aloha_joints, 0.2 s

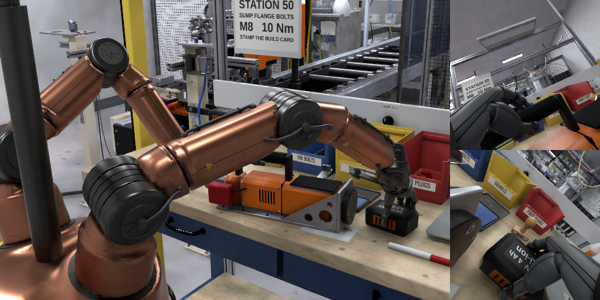R joints 16 61 -17 57 43 25 -51, 680 -367 35, 7 17 -98, 99 -9 5, 77, tips 12 -6 104, 17 87 105, 3 81 105, -10 81 102. L joints 0 56 19 116 -4 -72 -10, 580 -57 156, 66 -48 -57, -69 -11 -71, 28, tips 12 -20 105, 17 -61 106, 3 -60 106, -11 -57 103. Torso joints 179. Camera -472 -811 619, 72 61 -33, 63 -77 -4
[0.001, 0.985, 0.330, 2.021, -0.073, -1.249, -0.173, 0.35, 0.012, -0.020, 0.105, 0.017, -0.061, 0.106, 0.003, -0.060, 0.106, -0.011, -0.057, 0.103, 0.279, 1.064, -0.296, 0.998, 0.752, 0.429, -0.893, 0.95, 0.012, -0.006, 0.104, 0.017, 0.087, 0.105, 0.003, 0.081, 0.105, -0.010, 0.081, 0.102, 0.179]

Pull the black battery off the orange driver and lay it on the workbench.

[0.007, 0.950, 0.335, 2.064, -0.066, -1.259, -0.172, 0.65, 0.012, -0.003, 0.104, 0.017, -0.077, 0.105, 0.003, -0.075, 0.105, -0.011, -0.072, 0.103, 0.258, 1.036, -0.318, 1.008, 0.739, 0.449, -0.864, 1.00, 0.012, -0.010, 0.104, 0.017, 0.089, 0.105, 0.003, 0.091, 0.105, -0.010, 0.088, 0.102, 0.180]
